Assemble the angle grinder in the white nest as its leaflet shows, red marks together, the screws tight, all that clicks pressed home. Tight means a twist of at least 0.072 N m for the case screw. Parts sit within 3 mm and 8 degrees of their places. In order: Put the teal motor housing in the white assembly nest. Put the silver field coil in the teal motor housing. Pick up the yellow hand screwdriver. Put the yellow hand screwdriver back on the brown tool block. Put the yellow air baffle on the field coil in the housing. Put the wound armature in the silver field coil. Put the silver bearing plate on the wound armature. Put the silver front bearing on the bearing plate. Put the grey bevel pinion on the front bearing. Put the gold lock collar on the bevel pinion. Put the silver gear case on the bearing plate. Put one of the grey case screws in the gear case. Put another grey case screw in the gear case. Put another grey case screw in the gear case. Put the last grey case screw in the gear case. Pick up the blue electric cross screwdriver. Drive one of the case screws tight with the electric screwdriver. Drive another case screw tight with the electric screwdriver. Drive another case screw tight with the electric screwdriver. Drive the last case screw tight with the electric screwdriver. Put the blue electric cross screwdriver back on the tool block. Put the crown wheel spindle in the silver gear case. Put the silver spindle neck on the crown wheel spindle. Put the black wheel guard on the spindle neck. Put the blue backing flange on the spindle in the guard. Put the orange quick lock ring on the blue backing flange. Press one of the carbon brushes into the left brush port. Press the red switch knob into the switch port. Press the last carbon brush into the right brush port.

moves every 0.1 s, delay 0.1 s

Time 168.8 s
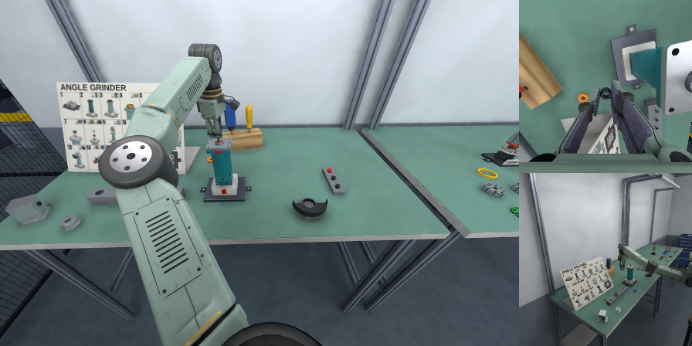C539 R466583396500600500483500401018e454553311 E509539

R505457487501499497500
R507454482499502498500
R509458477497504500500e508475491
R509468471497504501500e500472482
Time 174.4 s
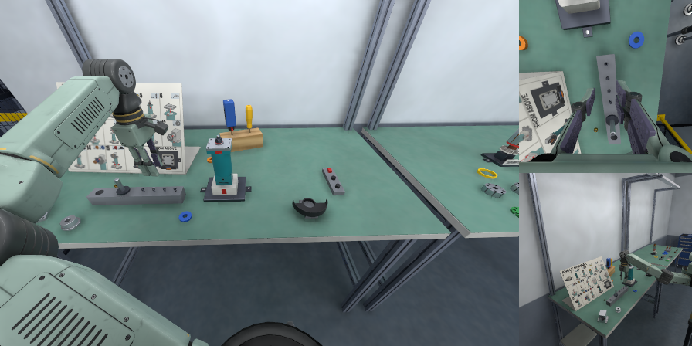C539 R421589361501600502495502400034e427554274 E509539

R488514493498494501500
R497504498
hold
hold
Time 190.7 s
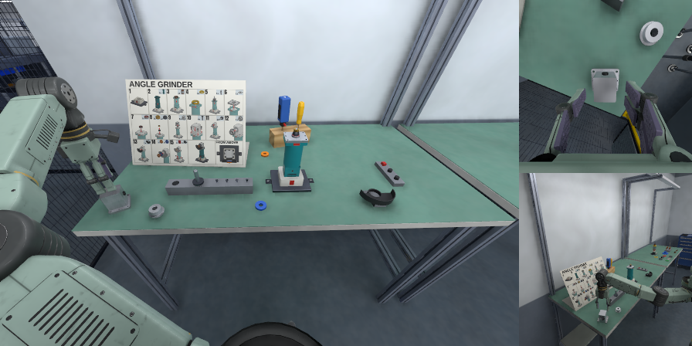C539 R387595354499600500548500412064e426559276 E509539

hold
R498509500
R497521499
R497529499
R498530499
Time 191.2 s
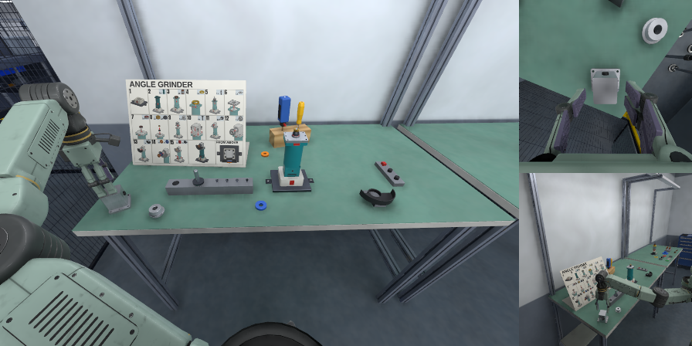C539 R386600354499600500548500412064e425561275 E509539

R500526500
R500520500
R500512500
R500504500
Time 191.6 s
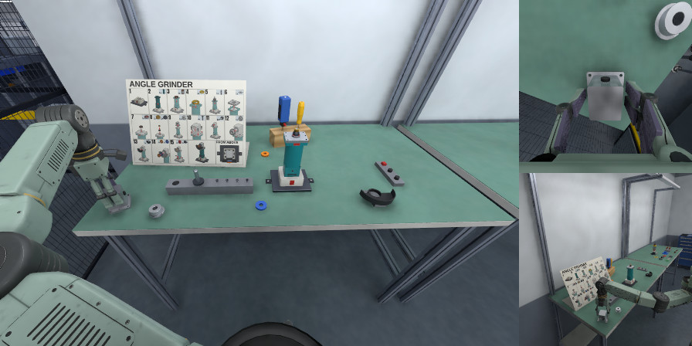C539 R386612354499600500548500412064e422567273 E509539

hold
hold
R500501500
R500502500
hold
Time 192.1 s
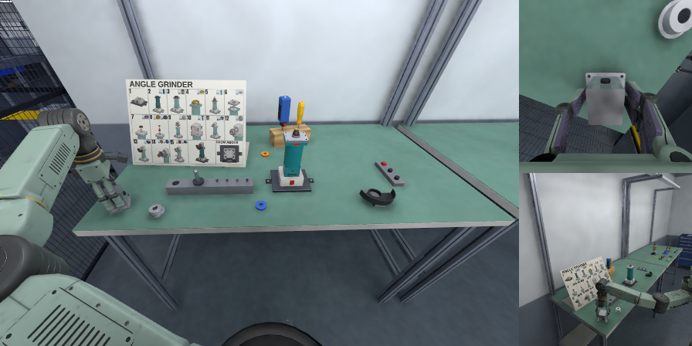C539 R386612354499600500548500412064e422567272 E509539

hold
hold
R500500501500500499460
R500500501500500499460
R500500500500500500460
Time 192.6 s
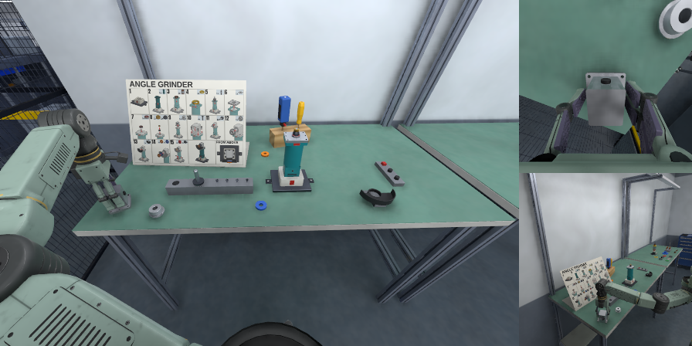C539 R386612354500600500548500412063e422568273 E509539

R500500499500500500460
R500500500500500500460
R500500500500500500460
R500500500500500500490
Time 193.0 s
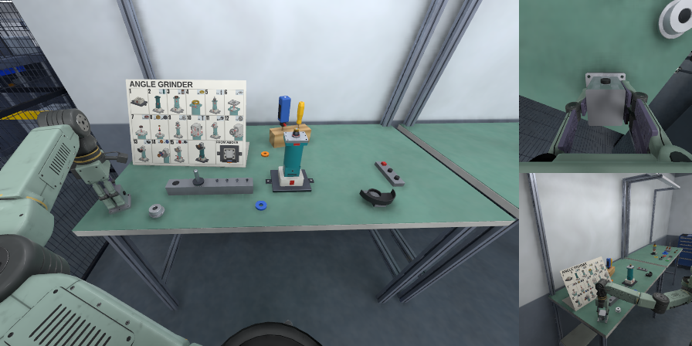C539 R386612354500600500548500412046e422568273 E509539

R500500500500500500490
R500500500500500500490
hold
R501496501
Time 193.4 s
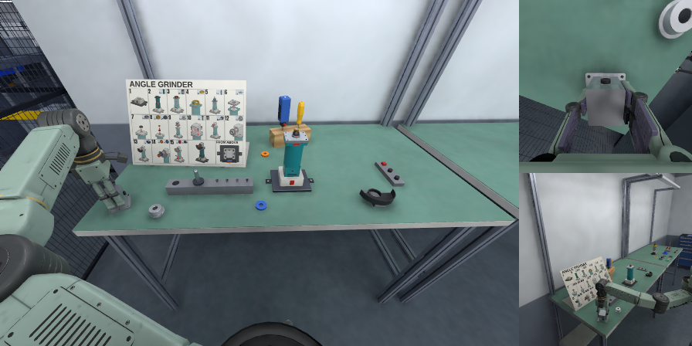C539 R386612354500600500548500412046e422568273 E509539

R503487502
R510482505500498501500
R520483510499496501500
R530485517498494500500
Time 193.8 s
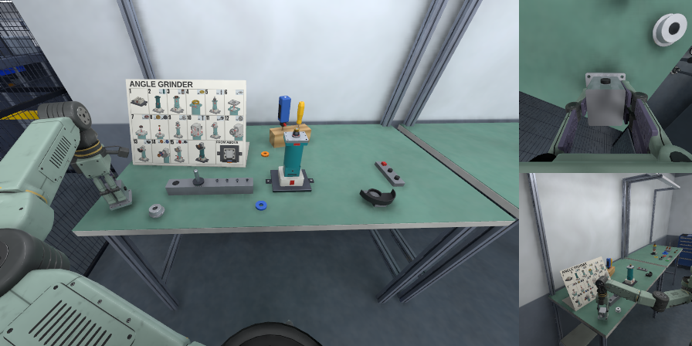C539 R389608355499600500550500413046e423566274 E509539

R538483522498493500500
R545478525499492500500
R547475526500490499500
R548473526500490498500
